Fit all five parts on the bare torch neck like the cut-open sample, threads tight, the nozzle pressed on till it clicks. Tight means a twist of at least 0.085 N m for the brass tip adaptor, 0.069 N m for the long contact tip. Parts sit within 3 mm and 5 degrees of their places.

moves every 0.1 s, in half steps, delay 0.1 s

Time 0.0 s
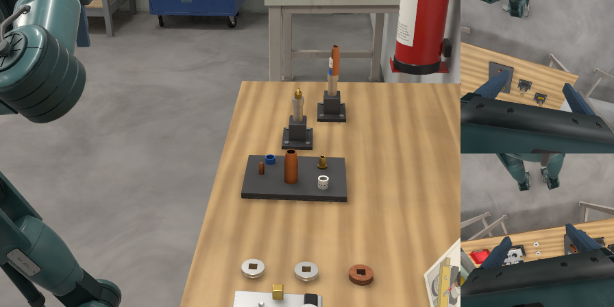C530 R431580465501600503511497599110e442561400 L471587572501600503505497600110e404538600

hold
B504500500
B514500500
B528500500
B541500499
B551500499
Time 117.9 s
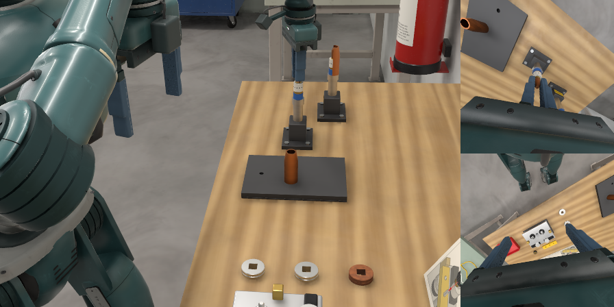C530 R465580417502600503545497589110e453561352 L528633558500600503480497598011e462552575

hold
L500500500500500500497
L500500500500500500497
L500500500500500500504
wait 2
L500500500500516500500
L500500500500546500500
L500500500500570500500
L500500500500578500500
L500500500500580500500
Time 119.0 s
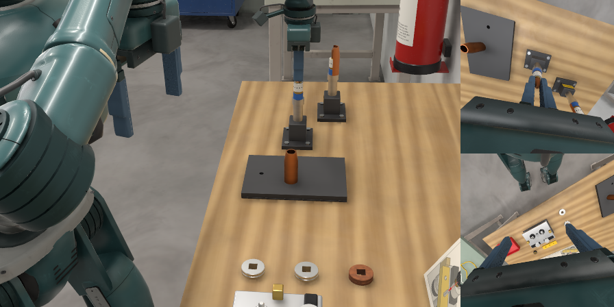C530 R465580417502600503545497589110e453561352 L529633558501600503525497597011e462554576

L500500500500580500500
L500500500500578500500
L500500500500578500500
L500500500500578500500
L500500500500578500500
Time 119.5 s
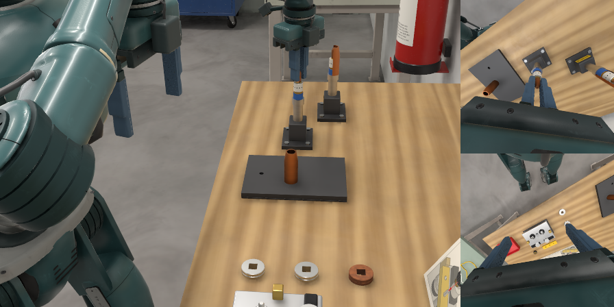C530 R465580417502600503545497589110e453561352 L530633559503600501584497554011e461556577

L500500500500580500500
L500500500500580500500
L500500500500580500500
L500500500500578500500
L500500500500580500500
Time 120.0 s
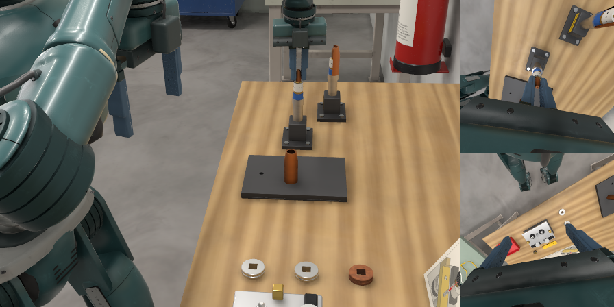C530 R465580417502600503545497589110e453561352 L532633557503600499598497482011e461558577

L500500500500578500500
L500500500500580500500
L500500500500578500500
L500500500500580500500
L500500500500580500500
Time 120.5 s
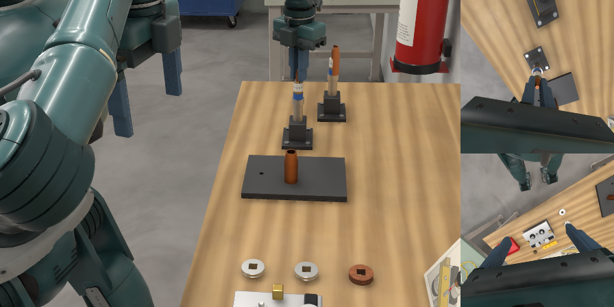C530 R465580417502600503545497589110e453561352 L532633556501600497560497420011e461559578

L500500500500578500500
L500500500500564500500
L500500500500534500500
hold
hold
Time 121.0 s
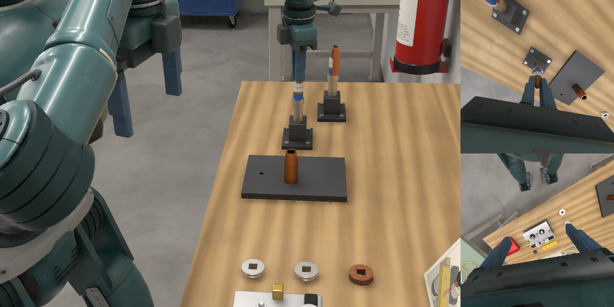C530 R465580417502600503545497589110e453561352 L532633555500600497519497402011e460560578

L500500500500500500514
L500500500500500500508
hold
hold
hold
